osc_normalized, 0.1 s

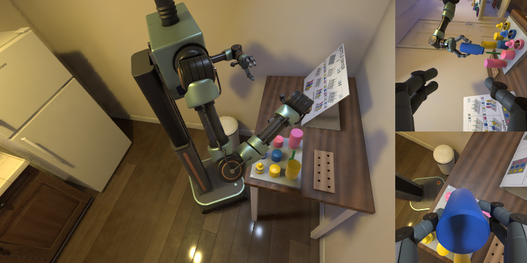R 383 -243 260, 6 44 -90, 100 -6 4, 48, tips 0 -32 145, 12 33 146, -12 33 146. L 401 105 299, 1 -100 0, 0 0 -100, 73, tips 0 46 146, 12 -44 147, -12 -44 147. Base. Camera 34 -750 994, -3 64 -77, 94 -24 -23

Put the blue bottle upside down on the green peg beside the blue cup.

[0.011, -0.074, -0.010, -0.086, -0.025, -0.019, 0.48, 0.000, 0.000, 0.000, 0.000, 0.000, 0.000, 0.000, 0.000, 0.000, -0.002, 0.021, -0.002, 0.000, 0.000, 0.000, -0.18, 0.000, 0.000, 0.000, 0.000, 0.000, 0.000, 0.000, 0.000, 0.000, 0.000, 0.000, 0.000]
